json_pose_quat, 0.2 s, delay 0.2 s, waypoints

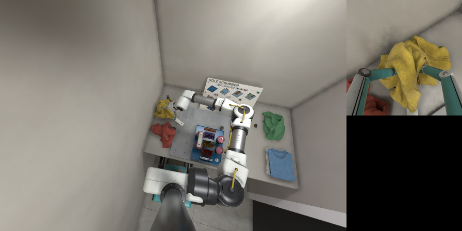R 549 158 878, 25 48 -84, 43 -84 -35, 81, tips 0 -4 198, 8 11 200, -104 66 187. Base. Camera 46 5 1915, 40 7 -92, 16 -99 0
{"arm": {"position": [0.549, 0.158, 0.878], "rotation": [0.218, -0.942, -0.185, -0.176], "gripper": 0.081, "thumb": [0.000, -0.004, 0.198], "index": [0.008, 0.011, 0.200], "middle": [-0.104, 0.066, 0.187]}, "base": [0.000, 0.000, 0.000]}

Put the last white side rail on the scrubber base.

{"arm": {"position": [0.552, 0.163, 0.871], "rotation": [0.202, -0.963, -0.106, -0.145], "gripper": 0.065, "thumb": [0.000, 0.003, 0.196], "index": [0.000, 0.000, 0.196], "middle": [-0.104, 0.062, 0.188]}, "base": [0.000, 0.001, 0.001]}
